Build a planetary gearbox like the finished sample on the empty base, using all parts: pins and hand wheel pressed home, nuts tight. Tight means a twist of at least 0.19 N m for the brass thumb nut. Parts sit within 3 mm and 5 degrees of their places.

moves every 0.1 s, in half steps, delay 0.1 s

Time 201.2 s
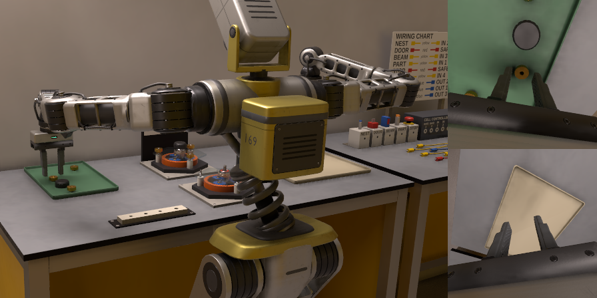C514 R567596717500600500406500535040e626558681 L379631681500600500415500448035e406570614

L500516500499500502500e501500503
L500512500
L500510500
hold
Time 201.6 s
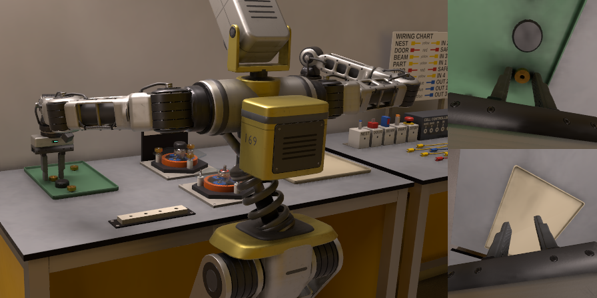C514 R567596717500600500406500535040e626558681 L379634681500600499415499448035e406571615

L500500500
L500498500500500500465
hold
hold
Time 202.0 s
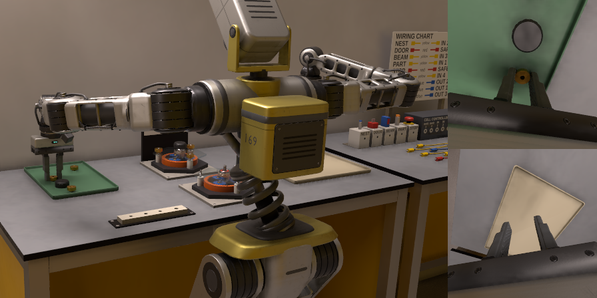C514 R567596717500600500406500535040e626558681 L379634681500600499415499448024e406571615

hold
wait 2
L500484500
L504468500
L525456497500496500500
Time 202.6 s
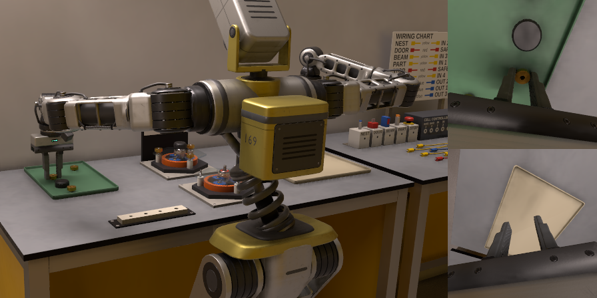C514 R567596717500600500406500535040e626558681 L379630681500600499415499448024e405569614

L552454494500490500500
L578460491500488500500
L596472490501486498500
L603480488499486497500e491490479
